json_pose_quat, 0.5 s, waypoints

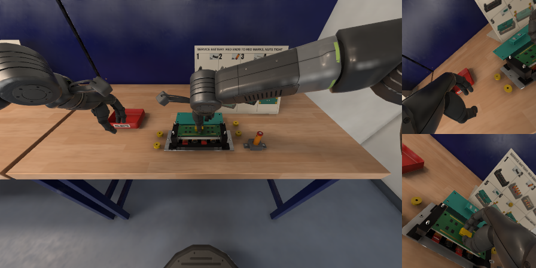R 536 8 76, 0 0 -100, 100 0 0, 11, tips 15 33 124, 23 59 125, 7 59 125, -10 40 64, -21 39 57. L 488 271 129, 0 0 -100, -100 0 0, 34, tips 15 -22 124, 24 -71 125, 6 -71 125, -10 -40 66, -21 -39 60. Base. Head 0 36. Camera 165 2 413, 70 0 -71, 0 -100 0
{"right": {"position": [0.536, 0.008, 0.076], "rotation": [0.001, -0.706, -0.709, 0.000], "gripper": 0.011, "thumb": [0.015, 0.033, 0.124], "index": [0.023, 0.059, 0.125], "middle": [0.007, 0.059, 0.125], "ring": [-0.010, 0.040, 0.064], "little": [-0.021, 0.039, 0.057]}, "left": {"position": [0.488, 0.271, 0.129], "rotation": [0.001, -0.707, 0.707, -0.001], "gripper": 0.034, "thumb": [0.015, -0.022, 0.124], "index": [0.024, -0.071, 0.125], "middle": [0.006, -0.071, 0.125], "ring": [-0.010, -0.040, 0.066], "little": [-0.021, -0.039, 0.060]}, "base": [0.000, 0.000, 0.000], "head": [0.002, 0.621]}

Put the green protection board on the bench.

{"right": {"position": [0.536, 0.008, 0.108], "gripper": 0.000, "thumb": [0.017, 0.050, 0.118], "index": [0.022, 0.049, 0.122], "middle": [0.006, 0.049, 0.121], "ring": [-0.010, 0.041, 0.059], "little": [-0.021, 0.040, 0.054]}, "left": {"little": [-0.021, -0.040, 0.059]}}
